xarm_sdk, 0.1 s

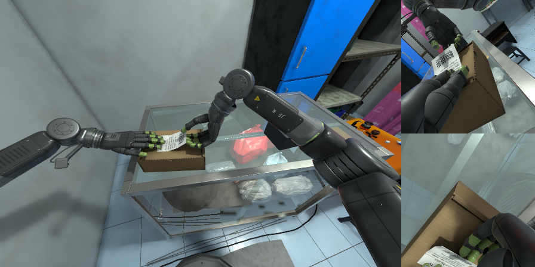R 498 111 118, -19 92 -34, 0 -35 -94, 15, tips 15 32 124, 21 61 125, 4 62 126, -12 62 121, -28 64 109. L 448 284 25, 11 -34 -93, -27 89 -36, 30, tips 55 -104 75, 27 -143 97, 4 -154 101, -18 -145 98, -40 -123 85. Base. Head 8 32. Camera 183 13 427, 72 12 -69, 14 -99 -3
right.set_servo_cartesian([497.8, 110.8, 118.4, -110.2, 3.8, 10.0])
right.set_gripper_position(129)
right.move_thumb(14.9, 32.0, 124.3)
right.move_index(20.7, 61.3, 125.3)
right.move_middle(4.4, 61.9, 125.7)
right.move_ring(-12.4, 62.0, 121.4)
right.move_little(-27.6, 63.9, 109.0)
left.set_servo_cartesian([447.7, 283.7, 24.6, -159.1, 0.5, -163.0])
left.set_gripper_position(263)
left.move_thumb(55.4, -103.7, 74.6)
left.move_index(26.6, -143.2, 97.3)
left.move_middle(4.3, -153.7, 101.4)
left.move_ring(-17.8, -144.8, 97.6)
left.move_little(-39.7, -122.9, 85.3)
base.move(0.0, 0.0, 0.0)
head.move(8.0, 32.0)

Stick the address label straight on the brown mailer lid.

right.set_servo_cartesian([498.6, 106.0, 118.2, -110.2, 3.9, 10.0])
right.set_gripper_position(124)
right.move_thumb(14.8, 32.2, 124.3)
right.move_index(20.8, 61.6, 125.2)
right.move_middle(4.4, 61.8, 125.7)
right.move_ring(-12.4, 61.4, 121.2)
right.move_little(-27.6, 64.2, 109.6)
left.set_servo_cartesian([446.8, 285.9, 18.6, -160.9, 0.0, -163.0])
left.set_gripper_position(130)
left.move_thumb(55.3, -103.8, 74.5)
left.move_index(26.7, -141.0, 99.3)
left.move_middle(4.2, -145.8, 109.5)
left.move_ring(-17.7, -140.0, 102.5)
left.move_little(-39.4, -122.6, 85.2)
base.move(0.0, 0.1, 0.0)
